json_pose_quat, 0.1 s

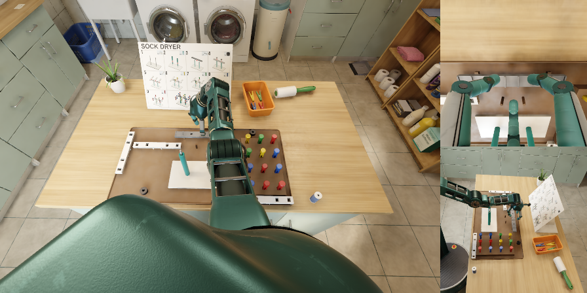R 434 480 932, 0 0 -100, 22 -98 0, 57, tips 0 -37 153, 32 18 153, -32 18 153. Base. Head 43 57. Camera 81 49 1607, 40 38 -83, 69 -73 0
{"arm": {"position": [0.434, 0.480, 0.932], "rotation": [0.001, 0.994, 0.108, 0.000], "gripper": 0.057, "thumb": [0.000, -0.037, 0.153], "index": [0.032, 0.018, 0.153], "middle": [-0.032, 0.018, 0.153]}, "base": [0.000, 0.000, 0.000], "head": [0.759, 0.988]}

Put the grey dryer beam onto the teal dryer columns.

{"arm": {"position": [0.434, 0.480, 0.918], "index": [0.032, 0.019, 0.153], "middle": [-0.032, 0.019, 0.153]}, "head": [0.757, 0.988]}
